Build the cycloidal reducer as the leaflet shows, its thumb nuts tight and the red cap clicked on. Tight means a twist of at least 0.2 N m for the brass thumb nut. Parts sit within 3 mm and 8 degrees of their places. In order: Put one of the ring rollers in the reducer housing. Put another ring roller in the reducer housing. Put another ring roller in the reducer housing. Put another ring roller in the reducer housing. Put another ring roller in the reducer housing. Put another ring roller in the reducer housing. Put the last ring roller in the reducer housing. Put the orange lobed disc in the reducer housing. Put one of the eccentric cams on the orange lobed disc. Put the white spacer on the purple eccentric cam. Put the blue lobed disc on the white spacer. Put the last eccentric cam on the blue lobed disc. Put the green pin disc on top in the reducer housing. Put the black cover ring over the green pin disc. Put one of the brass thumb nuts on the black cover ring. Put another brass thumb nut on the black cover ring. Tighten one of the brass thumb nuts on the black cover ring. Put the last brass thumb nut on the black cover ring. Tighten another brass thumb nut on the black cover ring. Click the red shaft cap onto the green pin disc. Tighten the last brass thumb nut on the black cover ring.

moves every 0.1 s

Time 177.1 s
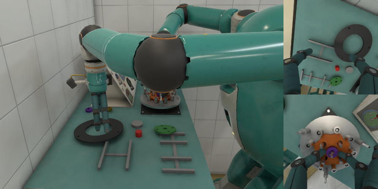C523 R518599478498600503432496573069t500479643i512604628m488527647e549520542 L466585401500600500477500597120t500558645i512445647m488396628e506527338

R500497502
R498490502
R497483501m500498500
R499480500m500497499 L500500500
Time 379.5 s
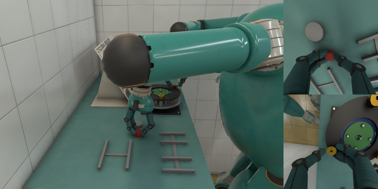C523 R536592489500600500403500474026t500478645i512521646m488521646e575539552 L495610418494600504587508451014t500516646i512484646m488485647e492528346

R499500501500441500500
R499500500500441500500
R499500500500441500500
R499500500500441500500e499493501
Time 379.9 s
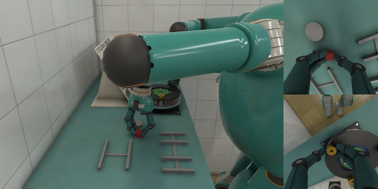C523 R536592489499600500460500408026t500478645i512521646m488521646e575538553 L495610418493600504587508451014t500516646i512484646m488485647e492528346

R499500500500442500500
R499500500500442500500
R499500500500442500500
R499500500500441500500
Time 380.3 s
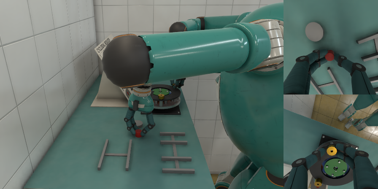C523 R535592489500600500545500411026t500478645i512521646m488521646e575536553 L495610418493600504587508451014t500516646i512484646m488485647e492528345

R500500500500441500500
R500501499500442500500
R500500499500442500500
R499500499500441500500e499493499
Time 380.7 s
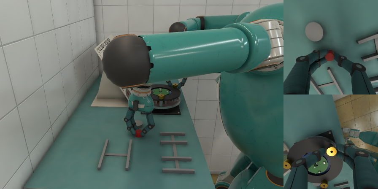C523 R535592489500600499598500479026t500478645i512521646m488521646e574535553 L495610418493600504587508451014t500516646i512484646m488485647e492528345

R500500500500441500500
R500500500500441500500
R501500499500442500500
R501499499500446501500
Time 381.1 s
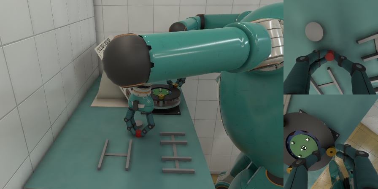C523 R535592489501600500579500562026t500478645i512521646m488521646e574532552 L495610418494600504587508451014t500516646i512484646m488485647e492528346

R500500499500466500500
R500500500500488500500
hold
hold
Rt500503500i500497500m500496500
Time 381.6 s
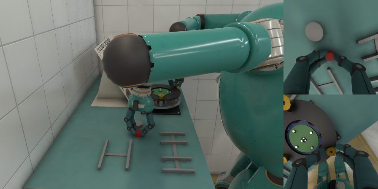C523 R535592488500600500564500576026t500478645i512521646m488521646e574532552 L495610418494600504587508451014t500516646i512484646m488485647e492528346

R499500500500504500500t500504500i500496500m500495500
R499500500500525500500
R500500501500547500500t500500501i500501500m500499500
R500500501500557500500t500505498i500497499m500495498
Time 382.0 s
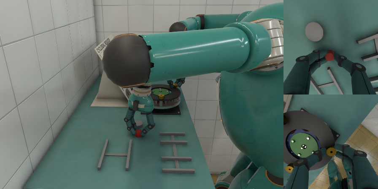C523 R535592489500600500588500548020t500481645i512518646m488518647e574533552 L495610418493600504587508451014t500516646i512484646m488485647e492528346

R499500501500558500500t500513495i500491497m500490496
R500500501500559500500t500518491i500487495m500486494e500500501
R500500501500559500500t500515493i500489496m500485494
R500500501500559500500t500515493i500489496m500484494
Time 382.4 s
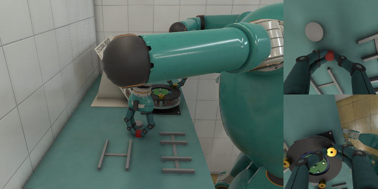C523 R536592489500600500593500462015t500484644i512515645m488518646e574534553 L495610418494600504587508451014t500516646i512484646m488485647e492528346

R500500501500559500500t500515494
R500500500500559500500
R500499500500559500500
R500500500500559500500
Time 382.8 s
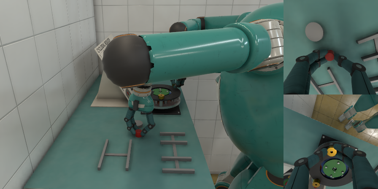C523 R536592489500600500529500404015t500484644i512515645m488518646e575536553 L495610418493600504587508451014t500516646i512484646m488485647e492528345

R499500500500559500500
R499500500501559500500t500514495i500490497m500485495
R499500500501559500500e499500499
R499500500500559500500t500513495
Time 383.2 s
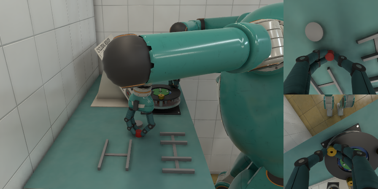C523 R536592489500600500444500417016t500484645i512515645m488517646e575537552 L495610418493600504587508451014t500516646i512484646m488485647e492528345

R499500501500559500500i500491497m500486495
R499500501500559500500t500512495i500493497m500488496
R499500501500559500500t500511495m500489496
R499500501501559500500t500510496i500494498
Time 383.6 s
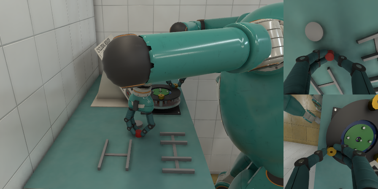C523 R536592488500600500400500492016t500483645i512515645m488517646e575539552 L495610418494600504587508451014t500516646i512484646m488485647e492528345

R500500501501559500500m500490497
R500500501500559500500
R499501500500559500500
R499501501501559500500
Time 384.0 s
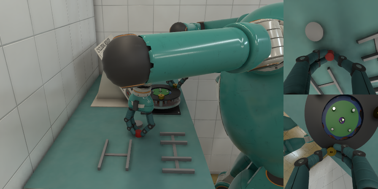C523 R536592488500600500431500573016t500483645i512515645m488517646e575542552 L495610418493600504587508451014t500516646i512484646m488485647e492528346

R499500501500559500500e499502499
R500500500500559500500i500495498
R500500500500555500500
R500500500500534500500t500510496
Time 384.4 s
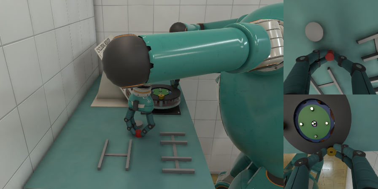C523 R535592488500600500511500599016t500483645i512515645m488517646e575544551 L495610418494600504587508451014t500516646i512484646m488485647e492528345

R500500500500512500500t500508497i500496498m500491497
Rt500506498i500498499m500493497
hold
R501500500500500500500t500505498m500494498
Rt500502500i500499500m500498500
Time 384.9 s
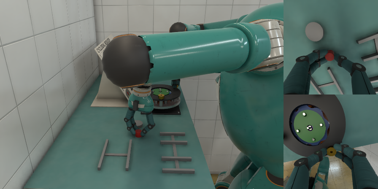C523 R535592488500600500522500598017t500482645i512515645m488517646e575544551 L495610418493600504587508451014t500516646i512484646m488485647e492528345

R501500500500496500500t500499500i500501500m500501500
R501500500500475500500t500498500i500502500m500502500
R501500500500453500500t500497500i500503500m500503500
R501500501500443500500
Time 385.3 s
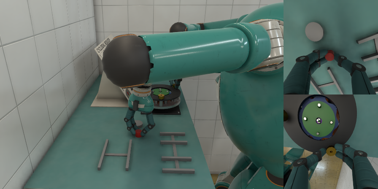C523 R536592488500600500474500597022t500480645i512518646m488520646e575543551 L495610418493600504587508451014t500516646i512484646m488485647e492528345

R501500501500442500500
R500500500500442500500i500501500
R500500500500441500500t500499500i500502501
R500500501500441500500
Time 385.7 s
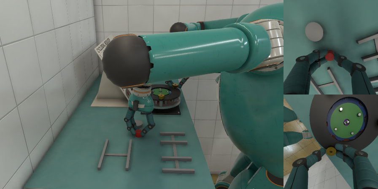C523 R536592488500600500409500541025t500479645i512519646m488521647e575541552 L495610418494600504587508451014t500516646i512484646m488485647e492528345

R501500501500441500500t500499500i500502501e501491502 Lm500509497
R500500501500441500500
R500500502500441500500m500501500
R500500502500441500500i500501500
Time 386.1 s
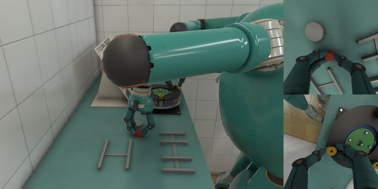C523 R536592489500600500411500455026t500478645i512521647m488521647e575538553 L495610418494600504587508451014t500515646i512484646m488485647e492528346

R500500501500441500500
R499500500500441500500
R499500500500441500500
R499500500500441500500
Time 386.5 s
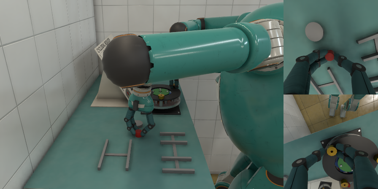C523 R536592489500600500480500402027t500478645i512521647m488522647e575537553 L495610418494600504587508451014t500516646i512484646m488485647e492528346

R499500500500441500500
R499500500500441500500
R499500500500442500500
R499500500500441500500e498493500
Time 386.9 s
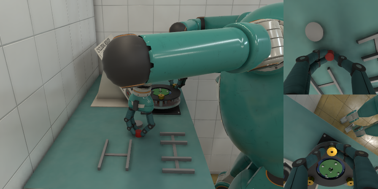C523 R536592489500600499563500423027t500478645i512521647m488522647e575536553 L495610418493600504587508451014t500516646i512484646m488485647e492528346

R499500499500441500500
R499500499500441500500
R500500499500441500500
R500500499500441500500
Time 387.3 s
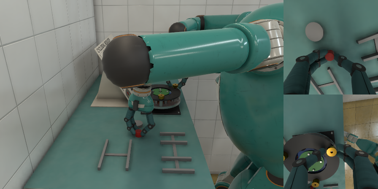C523 R535592489500600500600500501027t500478645i512521647m488522647e574534553 L495610418493600504587508451014t500516646i512484646m488485647e492528345

R500500499500441500500
R500500499500441500500
R500500499500445500500
R501500499500466500500e501495500
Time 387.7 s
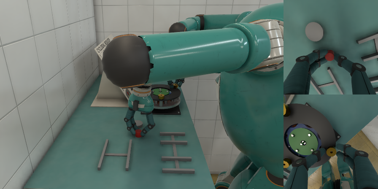C523 R535592488501600500567499574027t500478645i512521647m488522647e574533552 L495610418493600504587508451014t500516646i512484646m488485647e492528345

hold
hold
R500501500500500500500
Rt500504500i500496500m500496500
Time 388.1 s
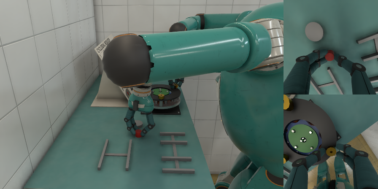C523 R535592488500600500564500577027t500478645i512521647m488522647e574532552 L495610418494600504587508451014t500516646i512484646m488485647e492528346

Rt500505500i500495500m500495500
R500500500500505500500i500495500m500495500
R499500500500525500500t500503499i500497499m500498499
R499500501500547500500t500509496i500494497m500494497
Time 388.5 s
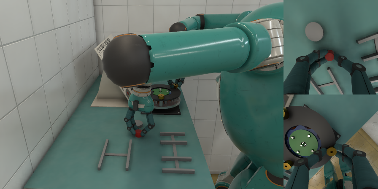C523 R535592488500600500582500558019t500482645i512517647m488519647e574532552 L495610418493600504587508451014t500516646i512484646m488485647e492528346

R500500501500556500500t500514494i500490496m500489496
R500500501500558500500t500512495i500492497
R500500501500559500500t500513495i500492497m500488496
R500500501500559501500
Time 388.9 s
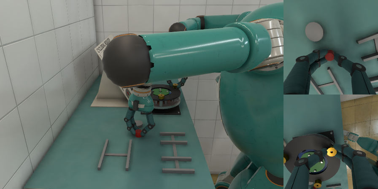C523 R535593489500600500596500473015t500484644i512515645m488517646e574534552 L495610418493600504587508451014t500516646i512484646m488485647e492528346

R500500501500559500500t500513495i500491497m500488496e501501501
R500499501500559500500
R500499501500559500500
R500499501500559500500
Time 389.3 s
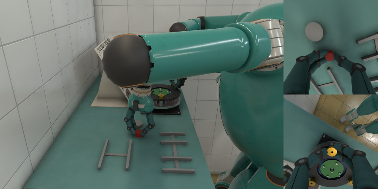C523 R536592489500600500540500408015t500484644i512515646m488517646e575535553 L495610418493600504587508451014t500516646i512484646m488485647e492528346

R500499500500559500500t500511495i500492497m500489496
R500499500500559500500t500510496
R500500500500559500500
R500500500500559500500i500492498
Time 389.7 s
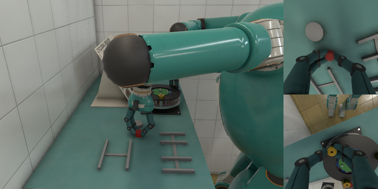C523 R536593489500600500454500411015t500484644i512515646m488517646e575537553 L495610418493600504587508451014t500516646i512484646m488485647e492528345

R499500500500559500500t500510496i500493498m500490497e499501500
R499500500501559500500
R499500500501559500500t500509496m500491497
R499500500500559500500
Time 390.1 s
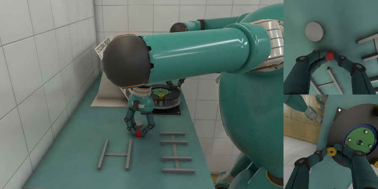C523 R536593488500600500402500481015t500483645i512515646m488516646e575539552 L495610418493600504587508451014t500516646i512484646m488485647e492528345

R499500500500559500500i500494498m500492497
R499500501500559500500i500495498
R499500501500560500500
R499500500501560500500
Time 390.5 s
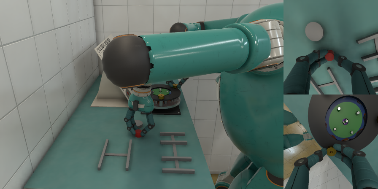C523 R536593488500600500424500565015t500483645i512515646m488516646e575542552 L495610418493600504587508451014t500516646i512484646m488485647e492528345

R499500501501559500500
R499500501500559500500e501503499
R499500501500559500500
R499500501500555500500t500511495i500495498m500492497
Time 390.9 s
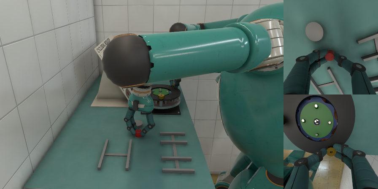C523 R536593488501600500502500600015t500483645i512515645m488516646e575544551 L495610418493600504587508451014t500516646i512484646m488485647e492528345

R499500501500534500500
R500499501500512500500t500511496
Rt500512496i500494498m500491497
Rt500513495m500490497
Rt500510497i500495499m500493498
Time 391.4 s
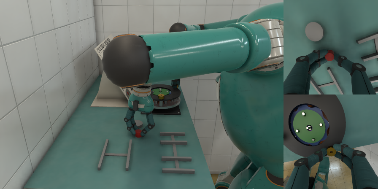C523 R535593488501600499522500598015t500483645i512514645m488516646e575545551 L495610418494600504587508451014t500516646i512484646m488485647e492528346

R500500500t500503499i500498500m500498500
R500500500501495500500t500499500i500501500m500501500
R500500500500475500500t500498500i500502500m500502500
R501500500500453500500t500497499i500503499m500503499
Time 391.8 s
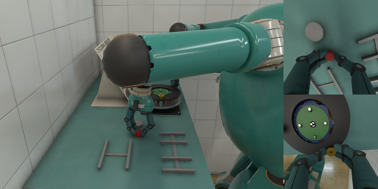C523 R536593488500600500496500600019t500481645i512516646m488518646e575544551 L495610418493600504587508451014t500516646i512484646m488485647e492528346

R501500500500443500500
R501500500500441500500
R501500501500441500500m500501500
R501500501500441500500t500500501i500502501
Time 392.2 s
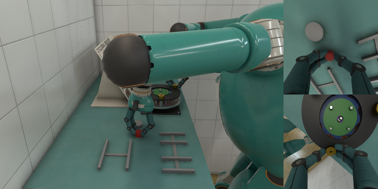C523 R536593488500600501420500560023t500479644i512518645m488519645e575542552 L495610418494600504587508451014t500516646i512484646m488485647e492528346

R500499501500441500500t500499501i500503501m500501501
R500499501500441500500e500491502
R500500501500442500500m500501501
R499500500500441500500m500501500
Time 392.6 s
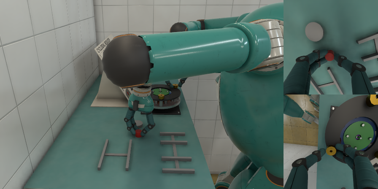C523 R536592489499600501403500476025t500478645i512520646m488521646e575539552 L495610418494600504587508451014t500516646i512484646m488485647e492528346

R499500500500441500500m500501500
R500500501500441499500t500499500
R500501501500441500500
R499501501500441500500
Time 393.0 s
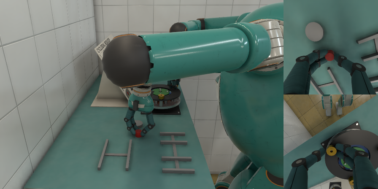C523 R536593489499600500459500409026t500478645i512520646m488521646e575538553 L495610418493600504587508451014t500516646i512484646m488485647e492528345

R499500501500441500500
R499499501500442500500
R499500500500442500500e499493500
R499500500500441500500
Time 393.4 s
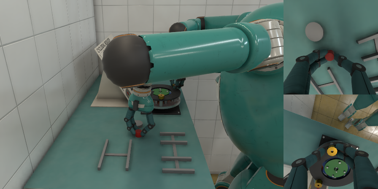C523 R536593489500600500545500411027t500477645i512521646m488521646e575535553 L495610418493600504587508451014t500516646i512484646m488485647e492528345

R499500500500441500500
R499500499500441500500i500501500
R500500499500441500500
R500500499500441500500
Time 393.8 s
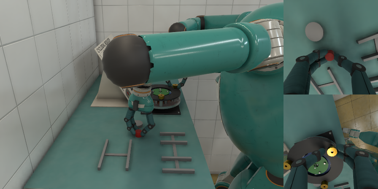C523 R535593489500600500598500479027t500477645i512521646m488521646e574534553 L495610418494600504587508451014t500516646i512484646m488485647e492528346

R500500499500441500500
R500499499500442500500
R500499499500442500500
R500500499500445500500e499494500
